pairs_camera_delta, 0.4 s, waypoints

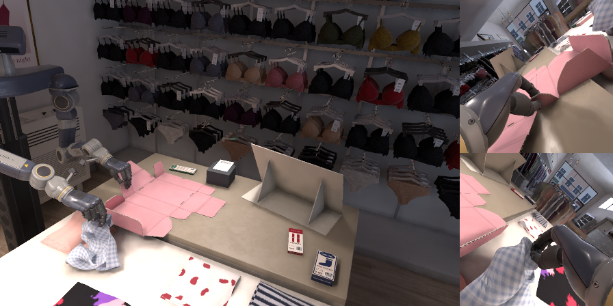R -447 238 1110, 27 90 34, 95 -18 -27, 0, tips 18 45 122, 23 55 125, 6 54 125, -10 43 55, -22 42 50. L -467 149 1455, 34 92 22, -85 19 49, 0, tips 15 -41 124, 21 -53 126, 9 -53 125, -10 -43 56, -22 -41 51. Base. Camera 820, 7 -91 -41

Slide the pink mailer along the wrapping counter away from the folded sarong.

R: position x=+0 y=+0 z=+0 thumb thumb_x=-2 thumb_y=+5 thumb_z=-2 index index_x=-1 index_y=-5 index_z=-2 middle middle_x=+0 middle_y=-5 middle_z=-3 ring ring_x=+0 ring_y=-1 ring_z=+0 little little_x=+0 little_y=+0 little_z=+0 | L: position x=-38 y=-8 z=+17 rotation rx=+0.1 ry=-0.1 rz=+0.1 thumb thumb_x=+4 thumb_y=-28 thumb_z=-13 index index_x=-1 index_y=+15 index_z=-7 middle middle_x=-4 middle_y=+14 middle_z=-8 ring ring_x=+0 ring_y=+0 ring_z=+0 little little_x=+0 little_y=+0 little_z=+0 | base forward=+0 left=+0 turn_left=+0.0
